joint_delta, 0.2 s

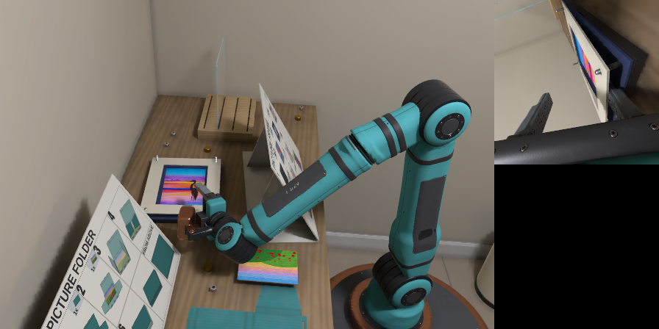R joints -64 2 128 -91 73 45, 500 424 73, 96 -20 -18, -15 13 -98, 77. Base. Camera -342 1015 1001, 59 -53 -61, -65 -76 4

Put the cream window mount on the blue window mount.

R496499501503503498500 B500500500
